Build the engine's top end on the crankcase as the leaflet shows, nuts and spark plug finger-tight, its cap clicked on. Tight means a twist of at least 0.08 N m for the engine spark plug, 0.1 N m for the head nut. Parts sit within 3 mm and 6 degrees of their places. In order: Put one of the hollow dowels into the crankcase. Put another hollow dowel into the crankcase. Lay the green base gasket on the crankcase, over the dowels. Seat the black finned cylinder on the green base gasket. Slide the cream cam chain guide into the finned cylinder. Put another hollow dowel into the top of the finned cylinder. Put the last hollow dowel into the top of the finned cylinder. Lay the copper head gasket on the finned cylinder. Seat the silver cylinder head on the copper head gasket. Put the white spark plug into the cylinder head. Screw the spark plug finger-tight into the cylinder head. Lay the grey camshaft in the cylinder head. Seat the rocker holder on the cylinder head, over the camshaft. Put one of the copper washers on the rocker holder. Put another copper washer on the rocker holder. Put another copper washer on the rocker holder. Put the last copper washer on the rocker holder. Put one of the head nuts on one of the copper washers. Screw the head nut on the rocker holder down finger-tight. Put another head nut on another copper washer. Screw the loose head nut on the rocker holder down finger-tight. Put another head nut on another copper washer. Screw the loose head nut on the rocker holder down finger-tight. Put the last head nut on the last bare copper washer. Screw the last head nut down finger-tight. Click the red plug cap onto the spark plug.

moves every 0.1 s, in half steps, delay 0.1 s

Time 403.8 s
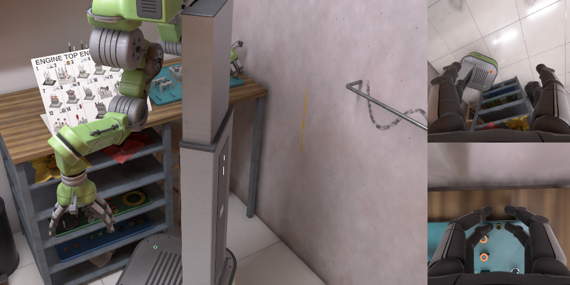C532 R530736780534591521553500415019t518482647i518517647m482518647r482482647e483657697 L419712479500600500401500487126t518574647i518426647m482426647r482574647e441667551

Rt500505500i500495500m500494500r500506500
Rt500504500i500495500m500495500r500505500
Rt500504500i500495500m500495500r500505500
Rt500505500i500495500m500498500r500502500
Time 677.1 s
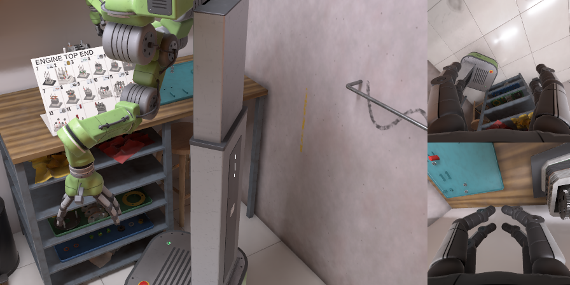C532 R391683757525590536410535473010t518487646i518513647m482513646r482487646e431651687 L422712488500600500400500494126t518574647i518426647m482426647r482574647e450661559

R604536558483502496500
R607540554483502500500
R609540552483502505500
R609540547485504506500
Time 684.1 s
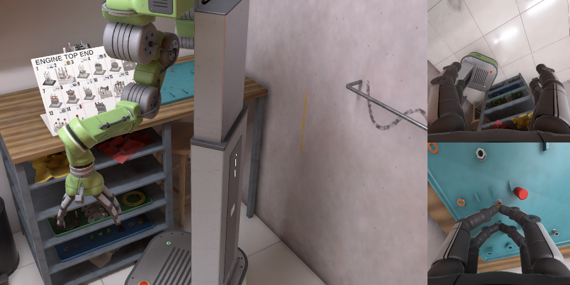C532 R493728781499600500405498470001t519492647i518508647m482506645r482494645e485665705 L422712488500600500400500494126t518574647i518426647m482426647r482574647e450661559

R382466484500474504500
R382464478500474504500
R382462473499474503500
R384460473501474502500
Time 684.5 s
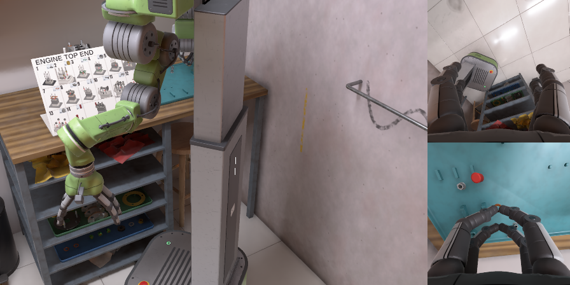C532 R469721778497600499412497453000t519492647i518508647m482506645r482494645e475665702 L422712488500600500400500494126t518574647i518426647m482426647r482574647e450661559

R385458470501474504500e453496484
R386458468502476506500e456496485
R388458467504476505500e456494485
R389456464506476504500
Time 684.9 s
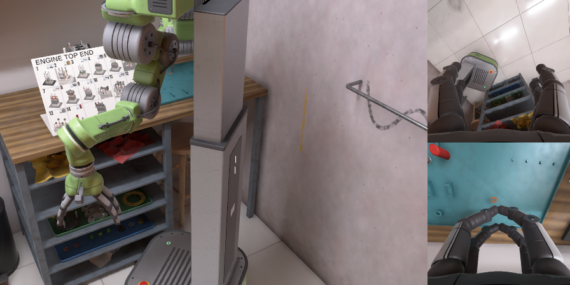C532 R444713772495600500422497437000t518494645i518505646m482506645r482494645e465664699 L422712488500600500400500494126t518574647i518426647m482426647r482574647e450661559

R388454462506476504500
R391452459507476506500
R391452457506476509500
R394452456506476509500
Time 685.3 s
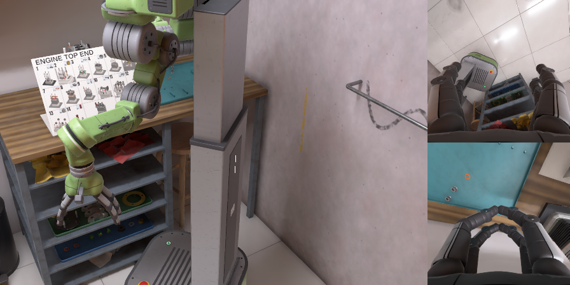C532 R420703765492600504435498424000t518494645i518505646m482506645r482494645e455662695 L422712488500600500400500494126t518574647i518426647m482426647r482574647e450661559

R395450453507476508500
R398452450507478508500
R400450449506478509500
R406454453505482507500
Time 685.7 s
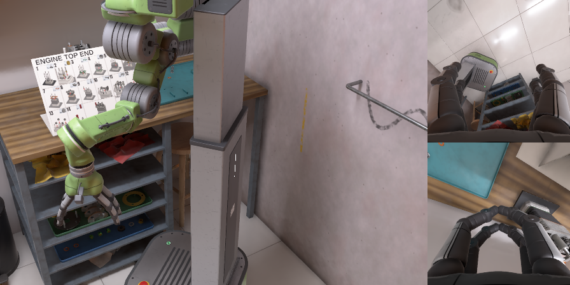C532 R400695757487599507447499415000t518494645i518505646m482506645r482494645e447658691 L422712488500600500400500494126t518574647i518426647m482426647r482574647e450661559

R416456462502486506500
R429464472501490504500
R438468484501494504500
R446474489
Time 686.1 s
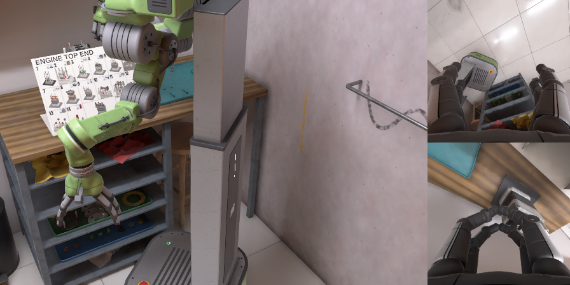C532 R379685748482598508459500409000t518494645i518505646m482506645r482494645e438653690 L422712488500600500400500494126t518574647i518426647m482426647r482574647e450661559

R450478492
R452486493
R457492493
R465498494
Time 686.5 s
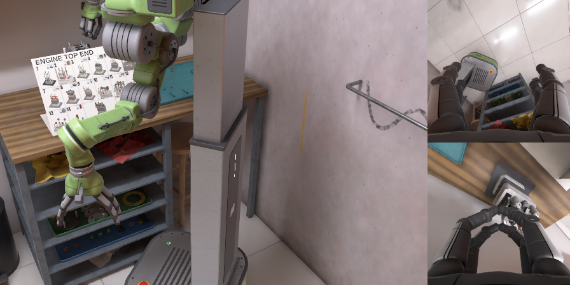C532 R367681746482598508459500409000t518494645i518505646m482506645r482494645e430647691 L422712488500600500400500494126t518574647i518426647m482426647r482574647e450661559

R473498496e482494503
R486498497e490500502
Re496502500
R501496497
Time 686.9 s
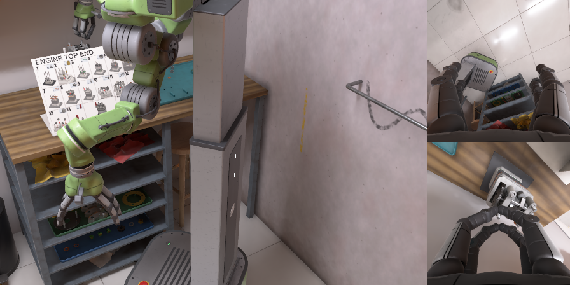C532 R361681745481598508459500409000t518494645i518505646m482506645r482494645e427645692 L422712488500600500400500494126t518574647i518426647m482426647r482574647e450662559

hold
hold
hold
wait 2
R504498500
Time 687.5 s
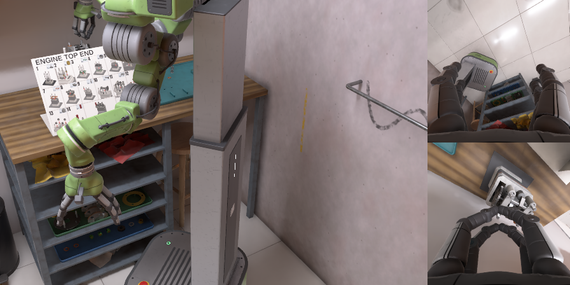C532 R360680745481598508459500409000t518494645i518505646m482506645r482494645e427645691 L422712488500600500400500494126t518574647i518426647m482426647r482574647e450662559

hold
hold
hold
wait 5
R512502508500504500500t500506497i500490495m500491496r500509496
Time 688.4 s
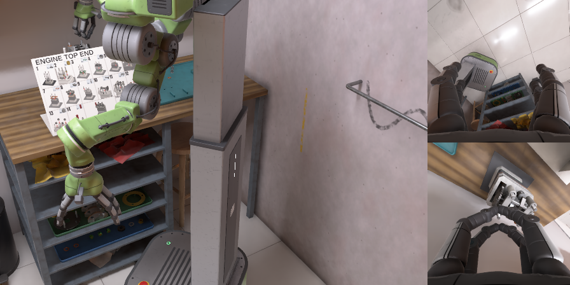C532 R361680746481598508459500409000t518494645i518505646m482506645r482494645e427645692 L422712488500600500400500494126t518574647i518426647m482426647r482574647e450662559

R524508518499508498500t500502499i500496498m500496498r500504498
R540514531499514498500t500496501i500504500m500504501r500496501
R555520541499520498500t500494501i500507501m500506501r500493501
R571528549499524496500m500506501
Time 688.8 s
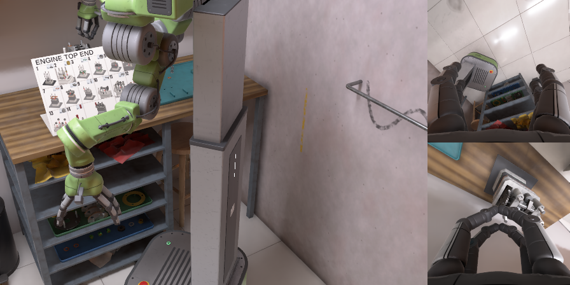C532 R365682749483598509454500411000t518493646i518506646m482507645r482493646e429646693 L422712488500600500400500494126t518574647i518426647m482426647r482574647e450662559

R585538552496528495500
R593552551493530494500
R598560547493532494500
R600566540493532492500
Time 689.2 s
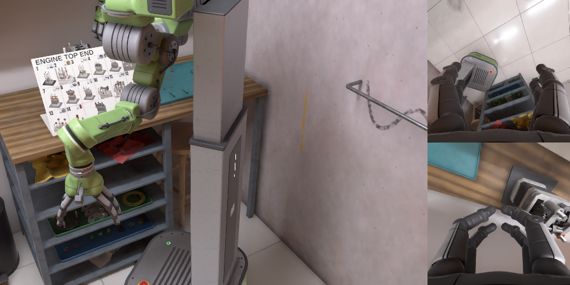C532 R382691761487599509438499422008t518488647i518512647m482512646r482488646e437650697 L422712488500600500400500494126t518574647i518426647m482426647r482574647e450662559

R601566533491532493500
R603566528491532495500
R605564525491532495500
R608560524493534494500
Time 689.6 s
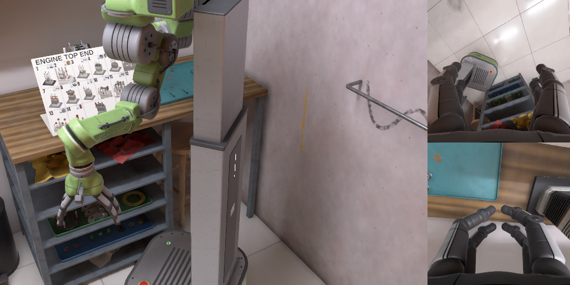C532 R404705768493600505421498439009t518488647i518512647m482513646r482487646e446656700 L422712488500600500400500494126t518574647i518426647m482426647r482574647e450662559

R611554521493534494500
R613548520496534495500e549530504 Le500498500
R613544520499534496500
R605540516499532496500
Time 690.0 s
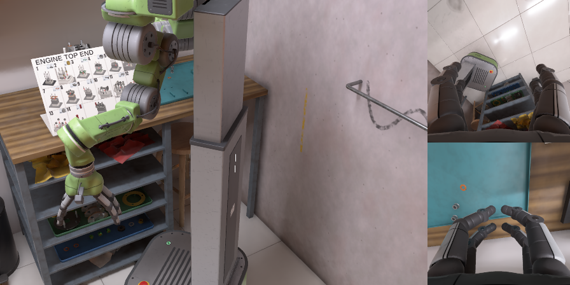C532 R427717773498600500408498460009t518488647i518512647m482513646r482487646e456661701 L422712488500600500400500494126t518574647i518426647m482426647r482574647e450661559

R591534513499526496500
R566534510501518497500
R541538505501512497500
R518538502
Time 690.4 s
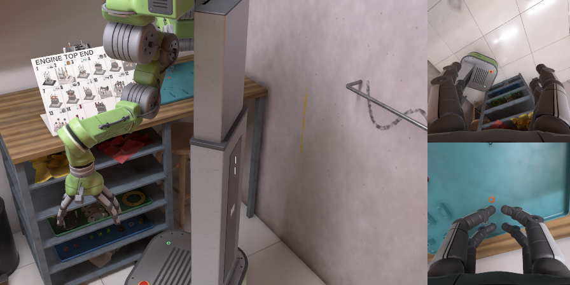C532 R446726777499600499402499479009t518488647i518512647m482513646r482487646e464665702 L422712488500600500400500494126t518574647i518426647m482426647r482574647e450661559

R506532500502502499500
R501524497
R500516496
R501506497
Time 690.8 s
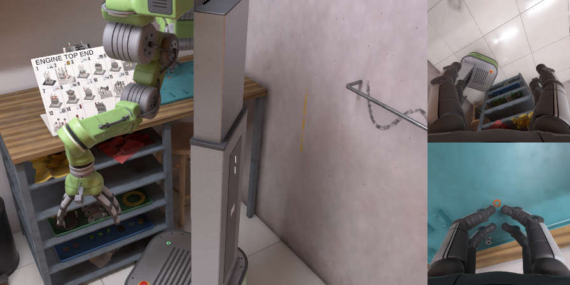C532 R449733777500600500402500482009t518488647i518512647m482513646r482487646e465667702 L422712489500600500400500494126t518574647i518426647m482426647r482574647e450661559

hold
hold
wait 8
R499496498
hold
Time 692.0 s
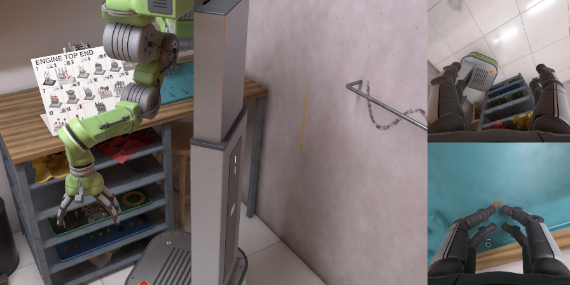C532 R449735777500600500402500481009t518488647i518512647m482513646r482487646e465667702 L422712488500600500400500494126t518574647i518426647m482426647r482574647e450661559

hold
hold
R505508496
R507518495
R505518496
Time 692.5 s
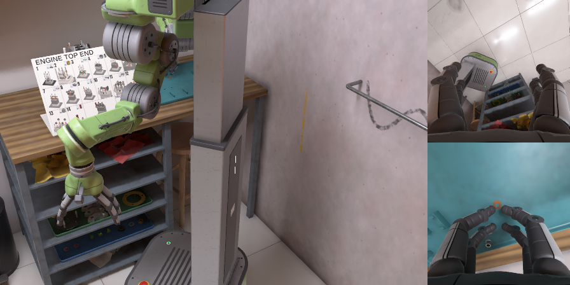C532 R449735777500600500402500481009t518488647i518512647m482513646r482487646e465667702 L422712488500600500400500494126t518574647i518426647m482426647r482574647e450661559

R503512497
hold
hold
hold
Rt500503500i500498500m500498500r500502500
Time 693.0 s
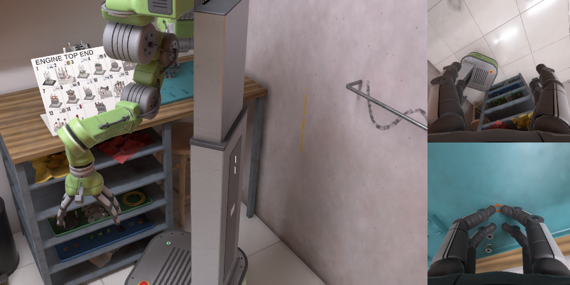C532 R449738777500600500402500481008t518488647i518512646m482513646r482487646e466668702 L422712488500600500400500494126t518574647i518426647m482426647r482574647e450661559

Rt500505500i500495500m500496500r500504500
hold
Rt500505500i500495500m500495500r500505500
Rt500504500i500495500m500495500r500505500
R501494497t500500499i500499500m500495500r500505500
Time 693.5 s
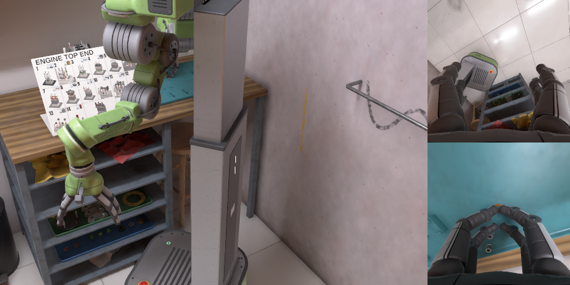C532 R449738777500600500402500481001t518492647i518509647m482509646r482491646e466668702 L422712488500600500400500494126t518574647i518426647m482426647r482574647e450661559

R501486497t500503498i500495497m500497498r500503498
R500478500t500507497i500490495m500493496r500507496
R502474499t500510495i500485492m500488493r500512493
R501482497i500485493
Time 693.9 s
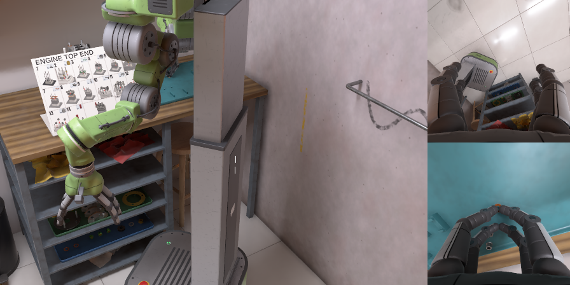C532 R449736777500600500402500481000t518492647i518508647m482506646r482494646e466668702 L422712489500600500400500494126t518574647i518426647m482426647r482574647e450661559

Rm500489495
hold
Rt500510496
R499496498
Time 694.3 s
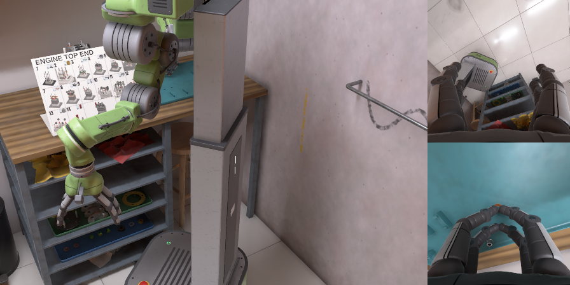C532 R449734777500600500402500481000t518492646i518508647m482506645r482494645e466667702 L422712488500600500400500494126t518574647i518426647m482426647r482574647e450661559

R488490498500496500500
R475484497501492502500
R460474496503488501500
R446466493503484501500
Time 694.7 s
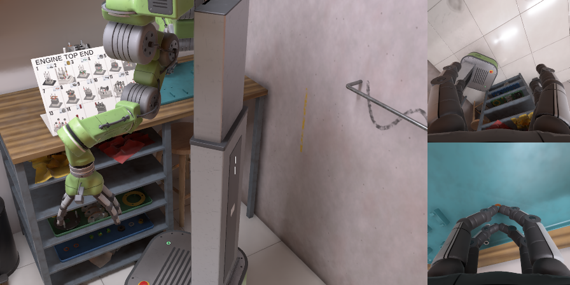C532 R447732777500600500402500479000t519492647i518508647m482506645r482494645e464667702 L422712489500600500400500494126t518574647i518426647m482426647r482574647e450661559

R427456490503480503500
R414450484503476503500
R407444481503472503500
R399440478504472505500
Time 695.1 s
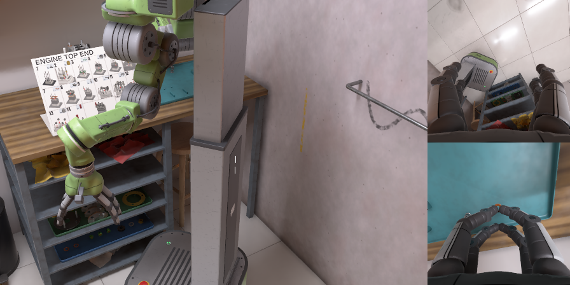C532 R432724775498600503406499465000t519492647i518508647m482506645r482494645e458664701 L422712488500600500400500494126t518574647i518426647m482426647r482574647e450661559

R398438476504472505500
R399438473504472505500
R400438475504470505500
R401436477507470506500e453474501 Le500498500
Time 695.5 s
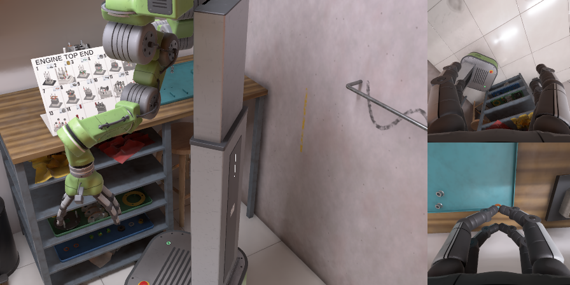C532 R410712771495600505416498446000t519492647i518508647m482506645r482494645e449659700 L422712488500600500400500494126t518574647i518426647m482426647r482574647e450661559

R402436476507470506500e456474498
R404434474507472508500e455468496
R404432469509472507500e457466493
R408434468509472507500e458466491
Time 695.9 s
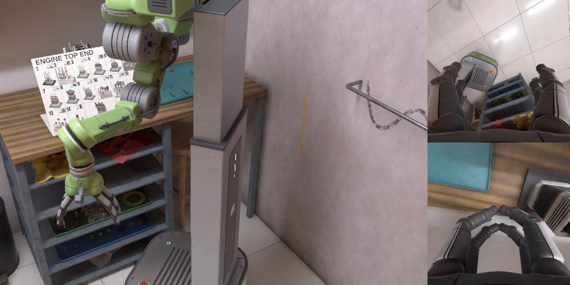C532 R388698766489599508429498429000t519492647i518508647m482506645r482494645e439652700 L422712488500600500400500494126t518574647i518426647m482426647r482574647e450661559

R418442466507478506500e460468492
R427450468504484505500e463470493
R439460470503490503500
R449468473
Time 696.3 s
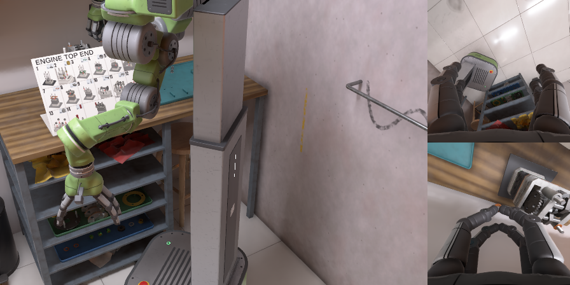C532 R370686760484598511442500418000t519492647i518508647m482506645r482494645e430646698 L422712488500600500400500494126t518574647i518426647m482426647r482574647e450661559

R454474475
R456478476
R459486478501500502500
R461494479
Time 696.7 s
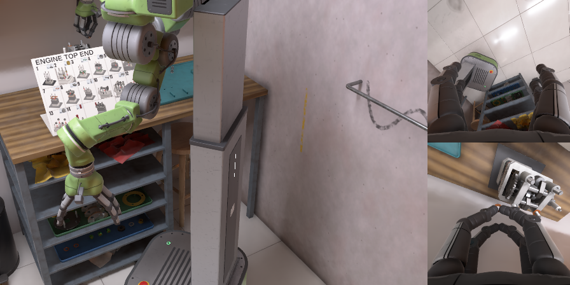C532 R359681755483598512444500417000t519492647i518508647m482506645r482494645e424640696 L422712488500600500400500494126t518574647i518426647m482426647r482574647e450661559

R469498482
R477498485
R488498492
R498498494
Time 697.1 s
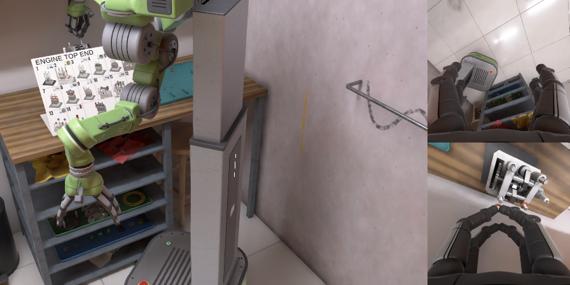C532 R352680751483598512444500417000t518492647i518508647m482506645r482494645e420637695 L422712488500600500400500494126t518574647i518426647m482426647r482574647e450661559

hold
hold
hold
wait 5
R509498494
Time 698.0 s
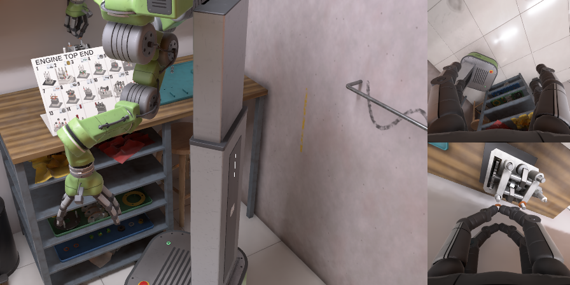C532 R351680751483598512444500417000t519492647i518508647m482506645r482494645e420637695 L422712488500600500400500494126t518574647i518426647m482426647r482574647e450661559

R513498490500502500500
R513502490
R510502492500502500500
R507504495
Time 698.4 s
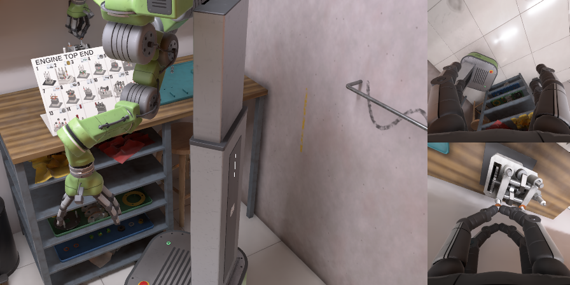C532 R353681750483598512443500418000t519492647i518508647m482506645r482494645e421639694 L422712488500600500400500494126t518574647i518426647m482426647r482574647e450661559

R503506497
R501508497
R501508497
hold
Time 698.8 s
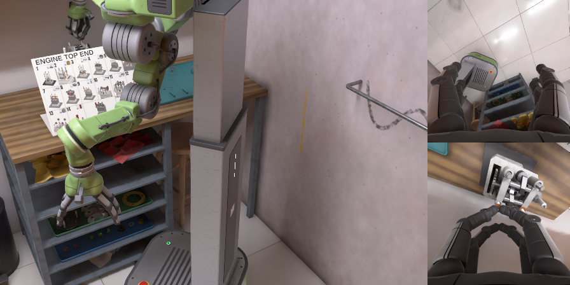C532 R354682749483598512443500418000t519492647i518508647m482506645r482494645e421640693 L422712488500600500400500494126t518574647i518426647m482426647r482574647e450661559

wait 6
Rt500509496i500487494m500491496r500509496
Rt500503497i500494496m500497498r500503498
Rt500497499i500502499m500505500r500495500
Rt500495500i500505500m500507501r500493501
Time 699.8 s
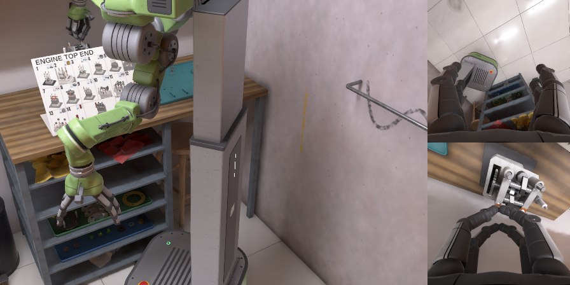C532 R354683749483598512443500418000t518492647i518508647m482506646r482494645e421641693 L422712488500600500400500494126t518574647i518426647m482426647r482574647e450661559

hold
hold
R507498497
R514498499
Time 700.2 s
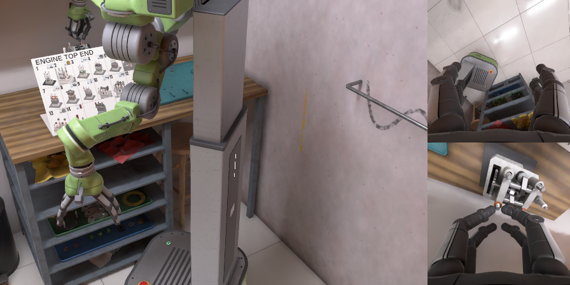C532 R354683749483598512443500418009t518487647i518512647m482512646r482488646e422641693 L422712488500600500400500494126t518574647i518426647m482426647r482574647e450661559

R526498496
R539498495
R549498494
R556498495
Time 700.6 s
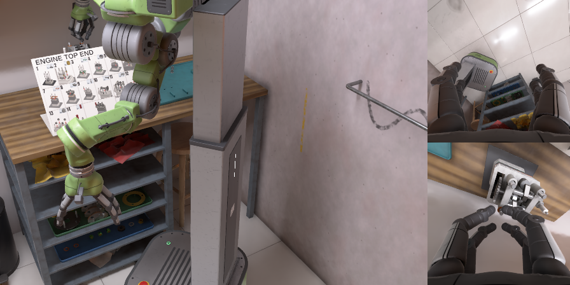C532 R358683749483598512443500418010t518487647i518513647m482513646r482487646e425644692 L422712488500600500400500494126t518574647i518426647m482426647r482574647e450661559

R552498495
R541500495
R526498496
hold
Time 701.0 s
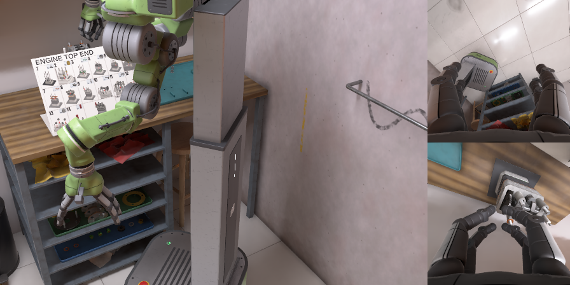C532 R369683748482598512443500418010t518487647i518513647m482513646r482487646e431649690 L422712488500600500400500494126t518574647i518426647m482426647r482574647e450661559

hold
hold
hold
R515504505499502498500i500499500
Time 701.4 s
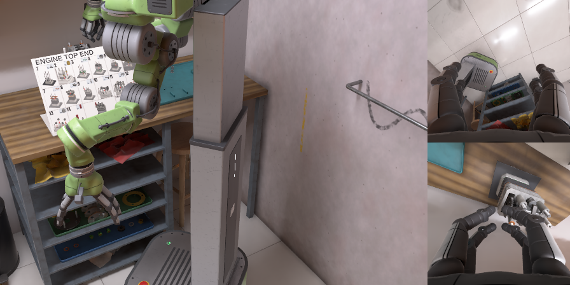C532 R370683748483598512443500418010t518487647i518513647m482513646r482487646e432649690 L422712488500600500400500494126t518574647i518426647m482426647r482574647e450661559

R529508512
R546514523497504499500
R559516530497506497500
R577524536496508495500t500501500
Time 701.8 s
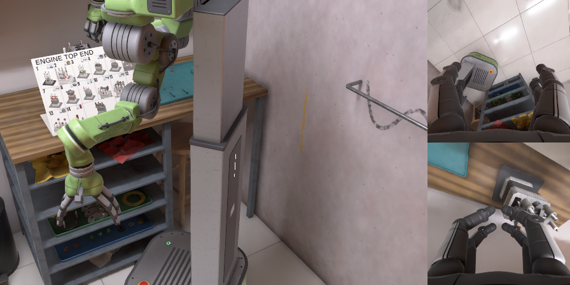C532 R375685751484598511441500419009t518487647i518512647m482513646r482487646e435651691 L422712488500600500400500494126t518574647i518426647m482426647r482574647e450661559

R592528541493508494500
R604532541493508494500
R612532540493508494500e548524518 Le500498500
R615534536493508494500
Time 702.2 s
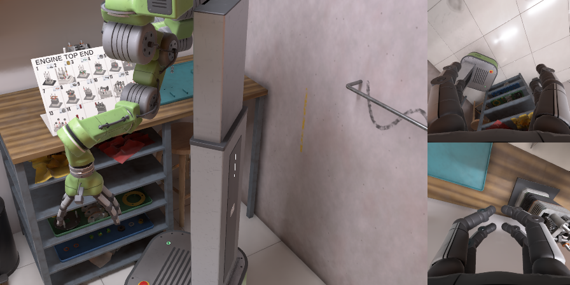C532 R393691759488599508437499423008t518488647i518512647m482513646r482487646e443653694 L422712488500600500400500494126t518574647i518426647m482426647r482574647e450661559

R614536532493510494500
R615538530491510495500
R616536527491508495500
R616536527493508494500
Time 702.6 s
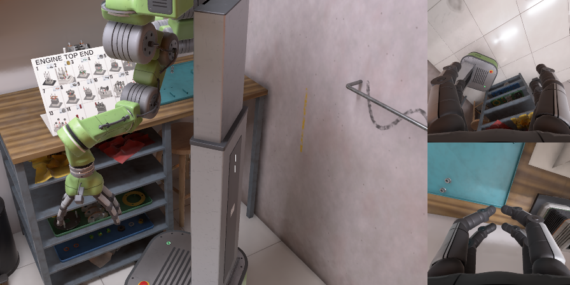C532 R418699767492600503432497427008t518488647i518512647m482513646r482487646e454658697 L422712488500600500400500494126t518574647i518426647m482426647r482574647e450661559

R614536528493508494500
R615536530493508494500
R616534532494508496500
R618532531497508497500
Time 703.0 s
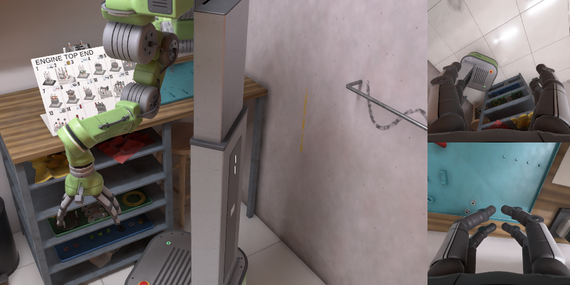C532 R442707773495600497428495431008t518488647i518512647m482513646r482487646e464660701 L422712488500600500400500494126t518574647i518426647m482426647r482574647e450661559

R617528529499510496500
R616526527501510497500
R618524527501510497500
R621522523503510497500
